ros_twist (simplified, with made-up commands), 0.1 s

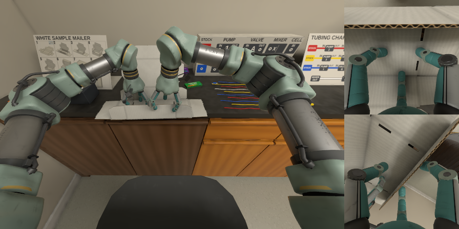R 511 32 66, 15 15 -98, -99 -1 -15, 73, tips 0 -39 147, 40 27 148, -39 24 148. L 568 169 17, 1 -1 -100, -52 85 -1, 65, tips 0 40 147, 35 -21 146, -36 -20 147. Base. Head 0 43. Camera 104 0 380, 73 0 -68, 0 -100 0

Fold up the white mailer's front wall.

right_twist: {linear: {x: -0.086, y: -0.003, z: 0.033}, angular: {x: 0.00, y: -0.12, z: 0.01}}
right_gripper: {position: 0.074}
right_thumb: {thumb_x: 0.000, thumb_y: 0.000, thumb_z: 0.000}
right_index: {index_x: -0.018, index_y: -0.017, index_z: -0.002}
right_middle: {middle_x: 0.000, middle_y: 0.000, middle_z: 0.000}
left_twist: {linear: {x: 0.000, y: 0.000, z: 0.000}, angular: {x: 0.00, y: 0.00, z: 0.00}}
left_gripper: {position: 0.075}
left_thumb: {thumb_x: 0.000, thumb_y: 0.000, thumb_z: 0.000}
left_index: {index_x: 0.000, index_y: 0.000, index_z: 0.000}
left_middle: {middle_x: 0.000, middle_y: 0.000, middle_z: 0.000}
cmd_vel: {linear: {x: 0.000, y: 0.000}, angular: {z: 0.00}}
head: {pan: 0.00, tilt: 0.00}
